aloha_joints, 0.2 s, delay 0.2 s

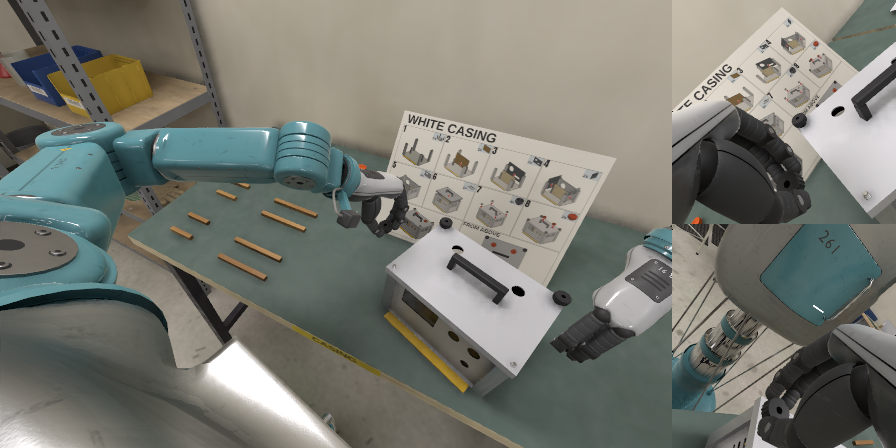R joints 80 19 -76 65 120 -107 -106, 424 -96 1052, -15 10 -98, -91 38 18, 16, tips 15 31 123, 23 61 125, 6 63 125. L joints 56 67 -60 132 46 -60 54, 444 210 1052, 10 -16 -98, -96 26 -14, 15, tips 17 -33 124, 23 -63 125, 6 -64 124. Torso joints 384. Base. Head 39 47. Camera 106 50 1441, 54 43 -73, 63 -78 0
[0.980, 1.170, -1.043, 2.297, 0.803, -1.039, 0.941, 0.16, 0.017, -0.033, 0.124, 0.023, -0.063, 0.125, 0.006, -0.064, 0.124, 1.400, 0.337, -1.325, 1.131, 2.095, -1.874, -1.842, 0.16, 0.015, 0.031, 0.123, 0.023, 0.061, 0.125, 0.006, 0.063, 0.125, 0.384, 0.000, 0.000, 0.000, 0.677, 0.812]

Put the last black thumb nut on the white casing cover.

[1.067, 0.935, -1.119, 2.300, 0.723, -1.495, 1.229, 0.01, 0.017, -0.054, 0.116, 0.023, -0.054, 0.122, 0.006, -0.052, 0.119, 1.448, 0.258, -1.467, 1.204, 2.094, -1.856, -1.930, 0.01, 0.017, 0.049, 0.117, 0.022, 0.054, 0.123, 0.006, 0.051, 0.120, 0.385, 0.000, 0.000, 0.000, 0.676, 0.812]
